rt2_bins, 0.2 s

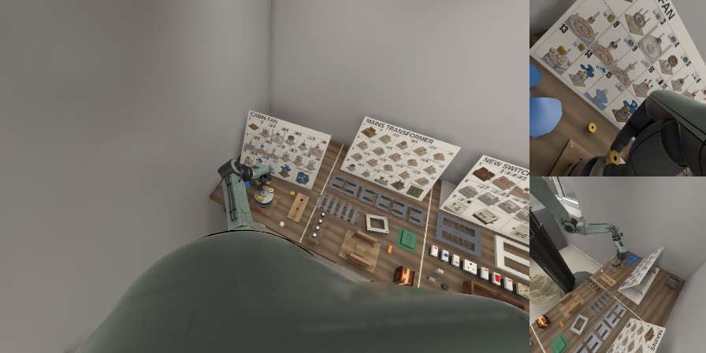R 604 -162 108, -22 -17 -96, 61 -79 0, 6, tips 19 37 148, 22 72 150, 8 52 79, -13 50 72. Base. Head -17 57. Camera 97 -21 1001, 52 -16 -84, -30 -95 0

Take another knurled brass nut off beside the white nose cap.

0 128 128 128 128 129 163 255 127 123 129 127 132 129 128 128 128 128 128 127 128 128 128 128 128
